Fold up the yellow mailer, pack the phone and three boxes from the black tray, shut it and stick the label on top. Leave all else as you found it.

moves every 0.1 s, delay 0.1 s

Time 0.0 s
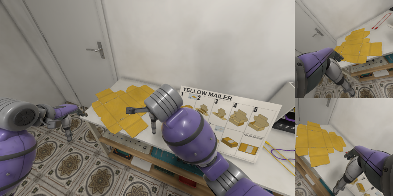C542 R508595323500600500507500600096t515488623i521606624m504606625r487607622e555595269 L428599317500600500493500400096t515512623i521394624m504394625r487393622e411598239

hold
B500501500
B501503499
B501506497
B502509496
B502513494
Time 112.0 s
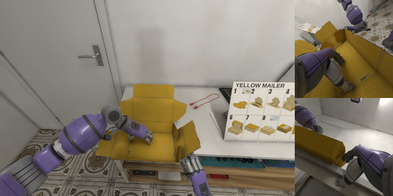C542 R542640300468522592493402521067t515505625i521585626m504589625r488589622e595591244 L491635319502600506400501509076t516499624i521409626m504408626r487408622e417589268

R498493499496499498500i501506500 Lt496493500m501501500
R511502496499502500500 Li500496499
R521508491499506500500 Li500496499
R524508488498508499500i501502499 Lm501501500
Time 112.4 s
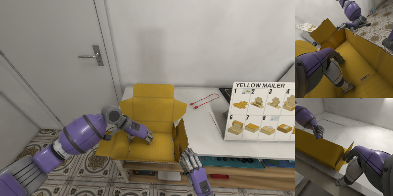C542 R542637299469529591491404527070t515505625i521590626m504589625r488589622e601586243 L491635319501600506400501509077t515499624i521408625m504407625r487408622e417589268

R517506492498506499500i501501499
Ri501500500
Lt496492501
R500501501i500499500 Lm501502500
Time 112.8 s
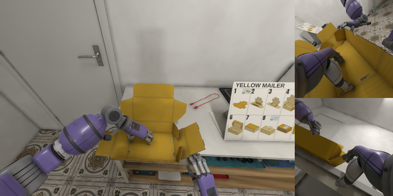C542 R548639296476531592492405530070t515505625i522591625m504589625r488589622e602586241 L491635319501600506400501509077t515499624i521408625m504407625r487408622e417589268

R500500498499500500500t500502500i500497500m500497500r500497500 Lt498492500i500503500m500504500r500502500
R501496484497504499500t500504500i499491500m500495500r500495500 Lt499489500i500510500m500509500r500508500
R502489471494507499500t500504500i499494500m500495500 Lt500488500i500514501m500512501r500512500
R500477474491508498500t500504500i500494500m500495500r500495500e519483487 Lt499486501i500514501m500512501r500512500
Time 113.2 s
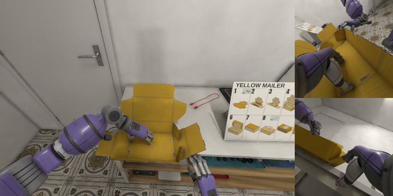C542 R548637291479534592493406533063t515507625i521585625m504586625r488586622e605584237 L491635319501600506400501509076t516500624i521409625m504410625r487413622e417589268

R496465485488506498500t500504500i500496500m500495500r500495500e523474492 L497510499m500511500r500505500
R491456498486503498500t500504500e525468494 L493498499t500486500m500505500r500503500
R488452509485501498500t500504500e523467496 L489484499m500504500
R481460521486497497500t500509500i500495500m500497500e515472504 L480470502t501497500i500503500
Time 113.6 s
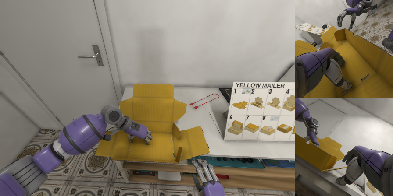C542 R547625285488549586493413549054t515511625i521580625m504581625r488581622e612575234 L490635318501600505400500509056t514491625i521418626m504421625r487421622e416589267

R474470530487493498500t500501500i500499500m500499500e507480513 L470464504t500501500i500501500m500501500
R469478537488490498500e501487522 L466467506498497500500t501485498i500510499m500505499
R467483540488489497500t500497500i500502500m500501500e498490527 L468475506496493499500t500498500i500501500m500501500
R469489536486486495500e497486529 L472484506492485497500t500493499i500503499m500502499
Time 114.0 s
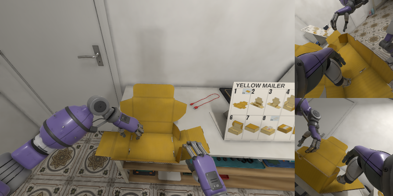C542 R537611296484566573485425564049t515515625i521578625m504579625r488580622e617566239 L479621319501600505400500508046t515484624i521424626m504423625r487422622e408583267

R472497529483484493500e497481530 L477494506489479496500t499505501i500495500m500498500
R477505524482483492500e495479531 L481500506488476495500
R478508523481482491500 L480500507487474495500
R479511521480482490500 L479500506487474495500t500502500
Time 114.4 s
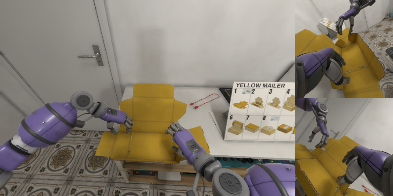C542 R523611309477585547459448575051t515514625i521579625m504580625r488580622e614556256 L468617322509599490404506474045t515483624i521423625m504423625r487422622e400579261

R480513518480483489500 L479500506488475495500
R483521513481483488500 L479501506488475495500
R486530508482483488500e467467546 L479502507487475495500
R490534504484485488500e460469544 L480502507488475495500
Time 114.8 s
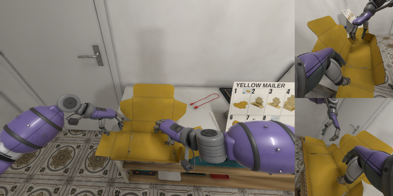C542 R515619315485598516433478571051t515514625i521579625m504580625r488580622e603543275 L459617324523595477421504439046t515484624i521423625m504423625r487422622e395578256

R492534504486487488500e455473540 L481503508488475495500
R495528503491491492500e466486526 L485509511488475495500
R498522501496496496500e480500513 L490517516487474495500
R500519499498499499500 L495521520488475495500
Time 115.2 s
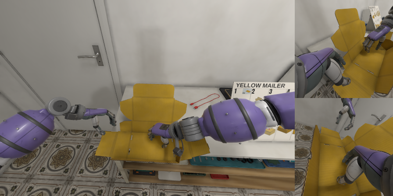C542 R513632316497600498420499560051t515514625i521579625m504580625r488580622e589537287 L453619328540587471449495414046t515484624i521423625m504423625r487422622e395579253

R500517499 L497523521488476496500
R500512500 L504521516491481497500
Rt500502500m500502501 L513519511494486498500
Rt500503500m500503501 L524515504497492499500
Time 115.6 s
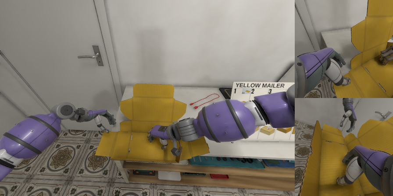C542 R512635316498600497420500559052t515511624i521579625m504577624r488580622e587539288 L453627335553580473475484404046t515484624i521423625m504423625r487422622e398582255

Rt500504500m500504501 L528510499
Rt500505500m500505502 L519506497
Ri500502501
Rt500506500m500505502
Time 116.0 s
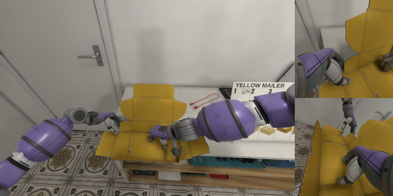C542 R512635316498600497420500559052t515511624i521579625m504577624r488580622e587539288 L462631336556579475482481403046t515484624i521423625m504423625r488422622e403586255

Rm500506502 L500501501
Rt500507500
Rm500507502 L501500499501500500500
Rt500507500 L502499495502500500500
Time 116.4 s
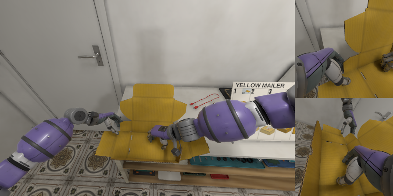C542 R512635316497600497420499559052t515512624i521579626m504578625r488580622e587539288 L462631336556579475482482403046t515484624i521423625m504423625r488422622e402586255

Rt500508500i500502500 L501498486502500500500
Rm500508502 L500497478
Rt500508500 L504496476502500499500
Rt500508500m500508502 L509496476503500499500
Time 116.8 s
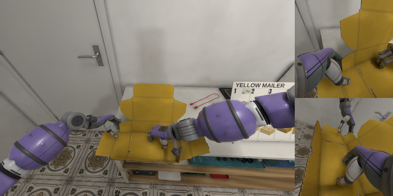C542 R512635316497600497420500559052t515512624i521579625m504578625r488580622e587539288 L463630330555580477482484403047t515484624i521422625m504423625r488422622e399586250

Rt500509500m500509503 L516497478505500499500i500502500
L522499481507501500500
L526501486508501499500i500502500
R501512499t500509500m500509503 L527503493508500499500i500502500
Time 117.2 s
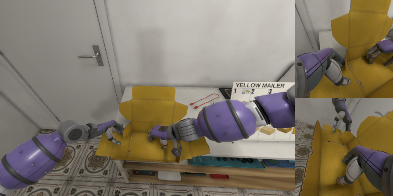C542 R512635316498600497420500559051t515513625i521580625m504578625r488580622e587539288 L469629320556581484482492402047t515484624i521422625m504423625r488422622e397586242

Rm500510503 L526503499507500499500i501502500
L523502504506500500500
Rt500509500 L518502506504500500500
Rt500509499 L511502505
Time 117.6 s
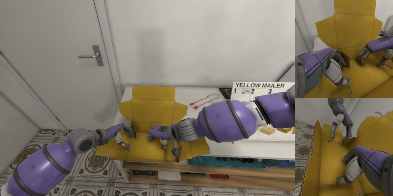C542 R512635316498600498420500560051t515513625i521580626m504579625r488580622e587539288 L481630319556582493482504402045t515484624i521424625m504423625r488422622e405594239

Rt500510499 L499501503
Ri500499500m499510503 L487499501498500500500i500499500
Rm499511503 L475497500495500500500i500498500
L469495501493500500500
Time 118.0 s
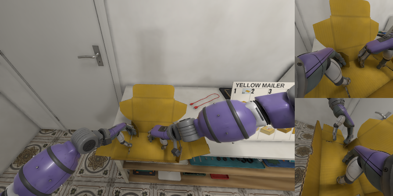C542 R512635316498600498420500559051t515513625i521580626m504579625r488580622e587539288 L479629320556582492482503402045t515484624i521424625m504423625r488422622e401591239

L465494505491500500500
L468495508491501500500
L479497507
Rt501510499m500511503 L493499503498500500500
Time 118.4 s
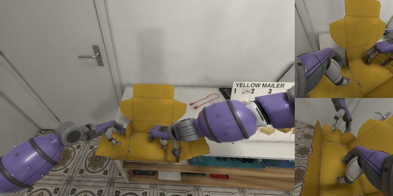C542 R512635316498600498420500559051t515513625i521580626m504579625r488580622e588539288 L465627321556581482482491402046t515484624i521423625m504423625r487422622e394583242

Rm500512503
hold
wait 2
Rt500510499 L499502502
Ri500499500m500512503 L499503503
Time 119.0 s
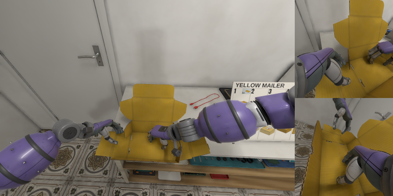C542 R512635316498600498420499559051t515514624i521580626m504579625r488580622e588539288 L465627321556581482482491402046t515484624i521423625m504423625r487422622e394583242

Ri500499499
hold
Rm500513503
Ri500501501
Ri500501501 L493501505502498497500t500506500i500494500m500494500r500494500
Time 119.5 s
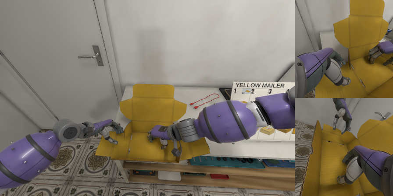C542 R512635316498600498420499560048t515515624i521579625m504579625r488580622e588539288 L464627321556581482482491402046t515484624i521423625m504423625r487422622e394583242

Rm499513503 L481501513507494490500t500511500i500489500m500488500r500489500
L476502517511491484500t500516500i499484500m500484500r500484500
Rt500507499 L482505516512489483500t500518500i499483500m500483500r500483500
L496508513511489483500t500517499i500487500m500483500r500487500
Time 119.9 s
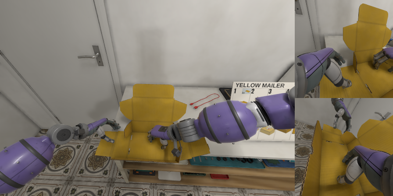C542 R512635316498600498420499560049t515516624i521580626m504579625r488580622e588539288 L458627327570572497491505401073t515497625i521409626m504409625r487408622e394584235

Rt501506500m500514503 L511510509511489483500m500489500r500490500
L520510505510491487500i500495499r500494500
Rt501504500 L523508502506495493500
L526506501
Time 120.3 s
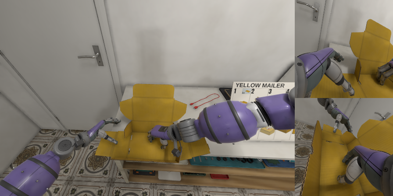C542 R512635316497600498420499560047t515517624i521580626m504579625r488580622e588539288 L463629330582554517507520402096t515511623i521397625m504395625r487395622e407596229

Rt500503500 L527505500501500499500
Rt500502500m499515503 L526504500501501500500i500499500
L524503499501501501500
Rt500501500 L521503498502502501500
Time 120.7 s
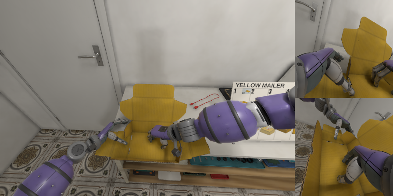C542 R512635316497600498420499559047t515517624i521580626m504579625r488580622e588539288 L475631330583553518507522403096t515511623i521395624m504395625r487395622e410599230

L516503498503502500500
Rt501500501 L511504499502502500500
Rt501499501i500500499m499516503 L508506499501501500500
L505507500
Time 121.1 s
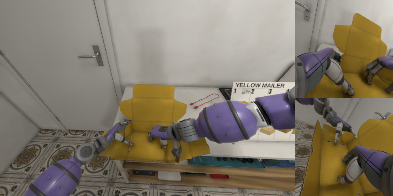C542 R512635316497600498420499560048t515517624i521580626m504579625r488580622e588539288 L481632329583553518505525403096t515511623i520394624m504395625r487395622e414601230

Rt501499501 L502508500t499500500
Rt501498501i500500501m500516503 L502509500501501501500i501502501
Ri500500501 L502510500t494500500
L502510500t491501499
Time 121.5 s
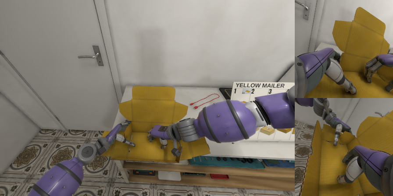C542 R512635317498600498420499559048t515516625i521580625m504579625r488580622e588539288 L481634329583552517504526403096t523510624i521395624m504395625r487395622e416602230

Rt500497500 Lt487501499
L502507500501499501500t485502499
Rt500496500 Lt483502499i500499500
L503506499t482502498
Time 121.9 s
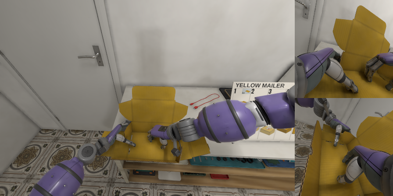C542 R512635317498600498420499560048t515516625i521579626m504579625r488580622e588539288 L481635329583552517504524403096t526510624i521396625m504395625r487395622e415602231

Rt500496500 Lt479502498
Rt500495500m500517502 Lt477502498
Re501512498 Lt475502497
Re507519493
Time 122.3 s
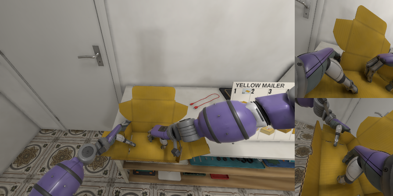C542 R512635317497600498420499560049t515516624i521579626m504579625r488580622e588540288 L481635329584552517505524403096t524510624i521396625m504395625r487395622e415602231

Rt500494500e510526489 Lt474503496
Re511528487 Lt473502496i500498499
Re510530486 Lt472502495
Re509531485 Lt470502495
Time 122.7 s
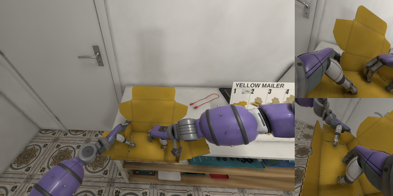C542 R512635317497600499420499560050t515515624i521579626m504580625r488580622e593549283 L481634329584552517505523403096t523511624i521397625m504395625r487395622e415602231

Rt500494501m500515503e508532483 Lt469501494i500497499
Re506533482 Lt469501494
Re504534481 Lt468501494
R502512498e502534480
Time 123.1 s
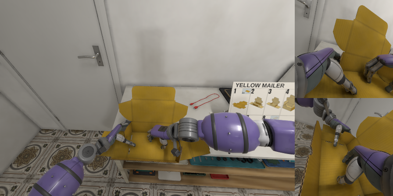C542 R512635317497600499420498560051t515515624i521579626m504581626r488580622e597561275 L481634329584552517506523403096t521511624i521396625m504395625r487395622e414601231

Re500529482 Lt470502494i500499500
Rt501494500m500513502 Lt469502494
Li500501500
Li500501500
